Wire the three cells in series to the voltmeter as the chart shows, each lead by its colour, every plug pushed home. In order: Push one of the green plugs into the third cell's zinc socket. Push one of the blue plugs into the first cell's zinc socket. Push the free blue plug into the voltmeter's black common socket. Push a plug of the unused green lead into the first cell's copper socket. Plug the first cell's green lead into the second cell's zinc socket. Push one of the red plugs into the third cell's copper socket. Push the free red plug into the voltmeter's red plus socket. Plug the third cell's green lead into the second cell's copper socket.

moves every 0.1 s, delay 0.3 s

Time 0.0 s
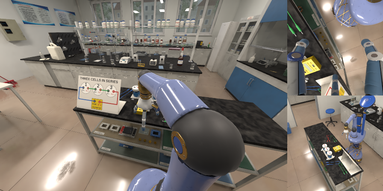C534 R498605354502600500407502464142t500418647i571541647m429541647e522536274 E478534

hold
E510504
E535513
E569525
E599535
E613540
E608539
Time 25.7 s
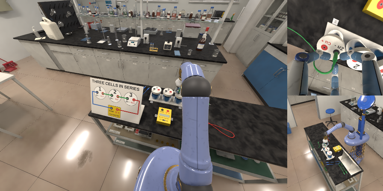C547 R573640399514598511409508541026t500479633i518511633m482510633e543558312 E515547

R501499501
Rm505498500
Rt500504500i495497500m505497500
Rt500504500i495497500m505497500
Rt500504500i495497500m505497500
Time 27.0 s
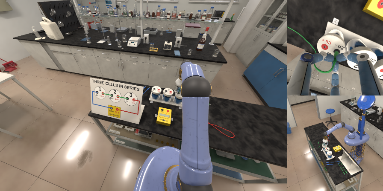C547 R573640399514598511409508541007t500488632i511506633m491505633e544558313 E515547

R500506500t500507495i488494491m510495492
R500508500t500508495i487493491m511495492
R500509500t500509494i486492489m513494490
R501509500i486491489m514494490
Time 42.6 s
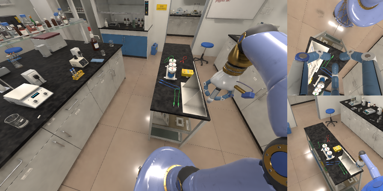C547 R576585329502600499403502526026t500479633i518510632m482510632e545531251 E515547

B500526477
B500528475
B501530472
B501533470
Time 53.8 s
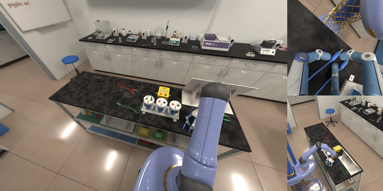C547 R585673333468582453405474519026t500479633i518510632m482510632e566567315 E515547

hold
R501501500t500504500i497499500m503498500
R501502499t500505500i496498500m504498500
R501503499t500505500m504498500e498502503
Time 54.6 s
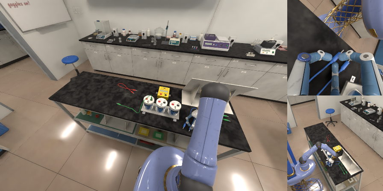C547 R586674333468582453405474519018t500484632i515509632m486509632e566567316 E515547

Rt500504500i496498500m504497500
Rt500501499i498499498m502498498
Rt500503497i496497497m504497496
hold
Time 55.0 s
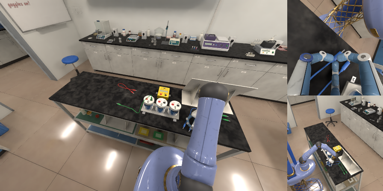C547 R586674333468583453405474519010t500487633i512507632m490507633e566567316 E515547

Ri497498499
R499500499i498499500
R498497499
R499491499i499500500
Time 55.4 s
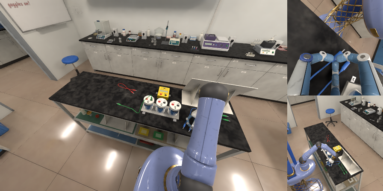C547 R586674333468583453405474519008t500487632i510506631m490507632e566568316 E515547

R500486500t500503498i497498498m504497497
R500485500t500503498i496498498m504496497
R499486500t500504498m505496497
R500491500m505496496
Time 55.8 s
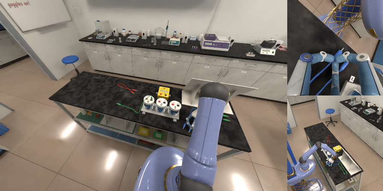C547 R585673332468582453405474519006t500488632i509505631m491506632e566566315 E515547

Rt500505498i497498498m505496496
R500500500t500504498i498499499m505496497
Rt500505498i497498499m506495496
R500499500
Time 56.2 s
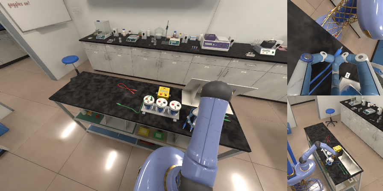C547 R585667333468582453405474519003t500489631i506504629m492506632e565563313 E515547

R501494501501500499500
R502487502503500498500t500505497i497498498m507495495
R504478504505500497500
R507468506506500496500
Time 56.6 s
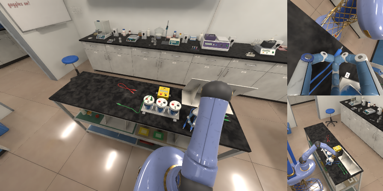C547 R585667332468582453405474519002t500490632i506503630m492506632e565563313 E515547

R510458508508500495500
R512450510510500493500e487473474
R512445511511500492500
R511443512511500492500t500506496i496498497m507494494
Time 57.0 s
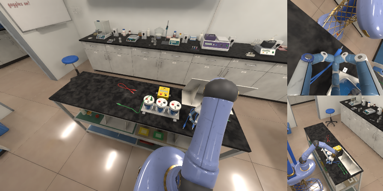C547 R587658334472586459404477517002t500490632i506503630m492506633e563557308 E515547

R513443514512500492500t500507496i495497497m508493494
R514443516512500492500t500507495i494497496m509493492
R516444516511500492500t500508495m510492492
R517445516511500493500i494497496
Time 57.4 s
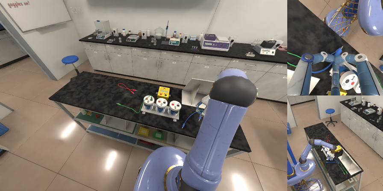C547 R593636340482595473402485514002t500490632i506503630m492506633e558546296 E515547

R518445517512500493500
R518446518512500492500
R517446519512500491500
R517447519512500492500
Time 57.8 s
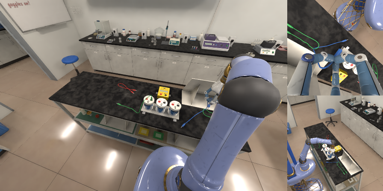C547 R599611347493599490401494512001t500490633i505503630m492506633e556540287 E515547

R517448517512500492500
R517451517511500492500
R514458515510500493500e505506509
R511467513508499495500
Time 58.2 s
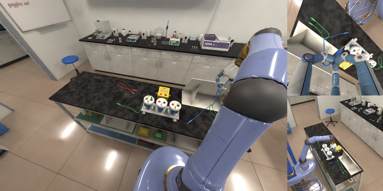C547 R607588355505600508401504512001t500490633i505503630m492506633e557539284 E515547

R507476510506499496500
R505485507504500498500
R502493504502500499500i495497497m509493493
Rt500506496i496498498m507494494
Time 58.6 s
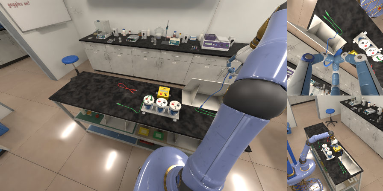C547 R613569361514597521402512513001t500490633i505503630m492506633e559541287 E515547

R501500500
hold
hold
hold
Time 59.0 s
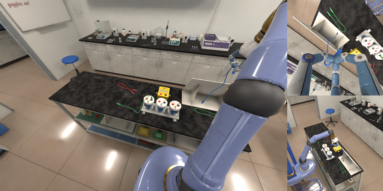C547 R614565363516596525402513513001t500490633i505503630m493506633e561542288 E515547

hold
hold
hold
hold
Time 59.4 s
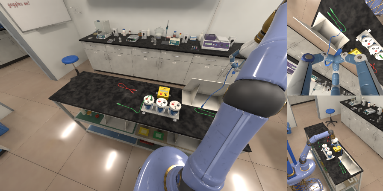C547 R615565363516596525402513513001t500490633i505503630m493506633e561542288 E515547

hold
hold
hold
hold
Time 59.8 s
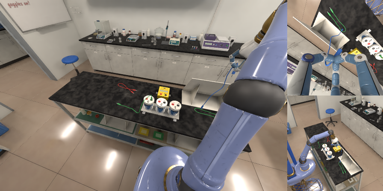C547 R615565363516596525402513513001t500490633i505503630m493506633e561542288 E515547

hold
hold
hold
hold
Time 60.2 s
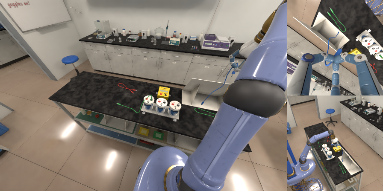C547 R615565363516596525402513513001t500490633i505503630m493506633e561542288 E515547

hold
hold
hold
hold
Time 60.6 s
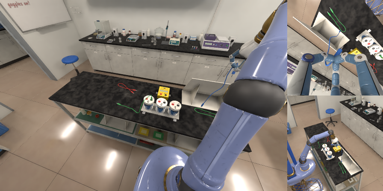C547 R615565363516596525402513513001t500490633i505503630m493506633e561542288 E515547

hold
hold
hold
hold
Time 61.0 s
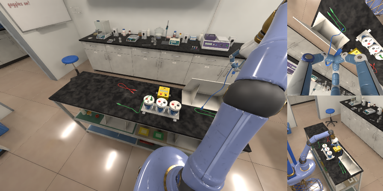C547 R615565363516596525402513513001t500490633i505503630m493506633e561542288 E515547

hold
hold
hold
hold
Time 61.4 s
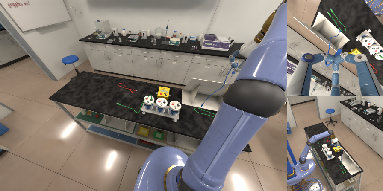C547 R615565363516596525402513513001t500490633i505503630m493506633e561542288 E515547

hold
hold
hold
hold
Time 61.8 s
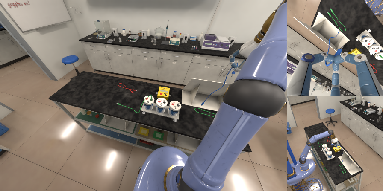C547 R615565363516596525402513513001t500490633i505503630m493506633e561542288 E515547

hold
hold
hold
hold
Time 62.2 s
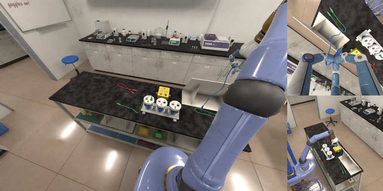C547 R615565363516596525402513513001t500490633i505503630m493506633e561542288 E515547

hold
hold
hold
hold
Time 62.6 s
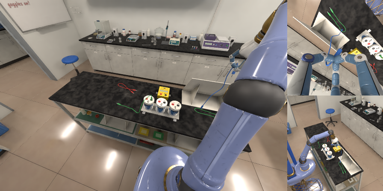C547 R615565363516596525402513513001t500490633i505503630m493506633e561542288 E515547

hold
hold
hold
hold
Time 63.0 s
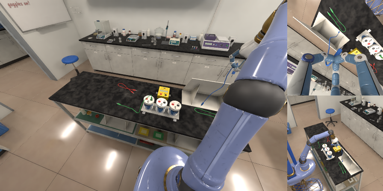C547 R615565363516596525402513513001t500490633i505503630m493506633e561542288 E515547

hold
hold
hold
hold
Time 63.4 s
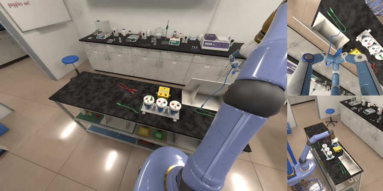C547 R615565363516596525402513513001t500490633i505503630m493506633e561542288 E515547

hold
hold
hold
hold
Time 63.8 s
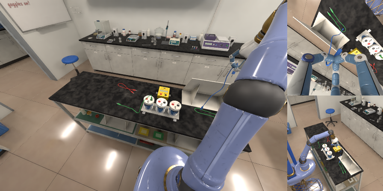C547 R615565363516596525402513513001t500490633i505503630m493506633e561542288 E515547

hold
hold
hold
hold
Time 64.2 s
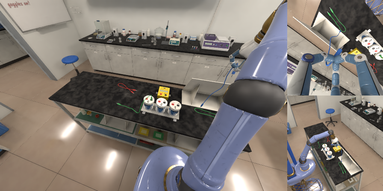C547 R615565363516596525402513513001t500490633i505503630m493506633e561542288 E515547

hold
hold
hold
hold
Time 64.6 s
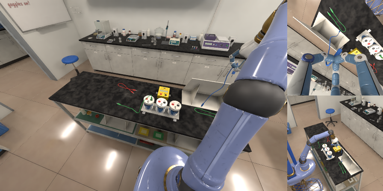C547 R615565363516596525402513513001t500490633i505503630m493506633e561542288 E515547

hold
hold
hold
hold
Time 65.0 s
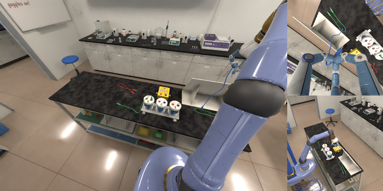C547 R615565363516596525402513513001t500490633i505503630m493506633e561542288 E515547

hold
hold
hold
hold
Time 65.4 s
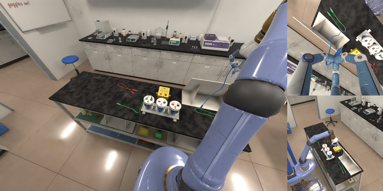C547 R615565363516596525402513513001t500490633i505503630m493506633e561542288 E515547

hold
hold
hold
hold
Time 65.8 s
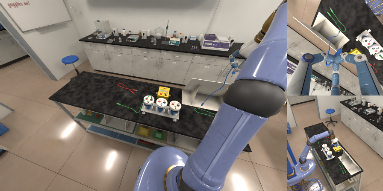C547 R615565363516596525402513513001t500490633i505503630m493506633e561542288 E515547

hold
hold
hold
hold
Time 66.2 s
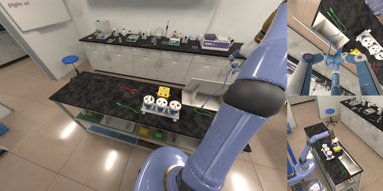C547 R615565363516596525402513513001t500490633i505503630m493506633e561542288 E515547

hold
hold
hold
hold
